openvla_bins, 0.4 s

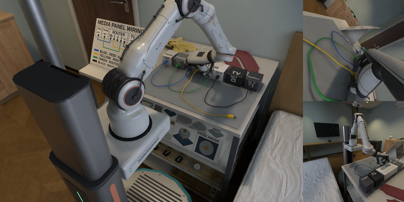R 254 -170 1349, 11 41 90, -82 -48 32, 6, tips 25 46 155, 25 85 156, 9 63 93, -14 59 82, -31 57 75. Base. Camera 797, -8 -76 -65

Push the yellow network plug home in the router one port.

126 132 127 133 126 133 12 128 128 128 128 128 128 127 128 133 128 128 133 129 128 131 128 128 128
